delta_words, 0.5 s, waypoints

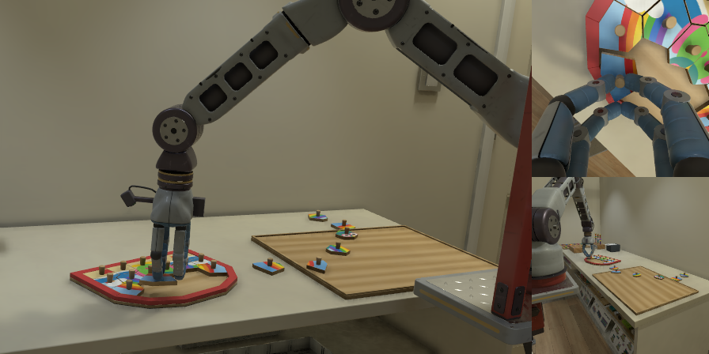R -130 422 1179, 0 100 0, 2 0 100, 6, tips 18 -11 147, 18 11 147, -18 6 146, -18 -5 146. Camera 478, 2 20 98, 100 -9 0

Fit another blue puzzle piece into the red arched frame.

R left 1 down 8 near 1 ccw 2 close 6t500511495i500483492m500488494r500512494
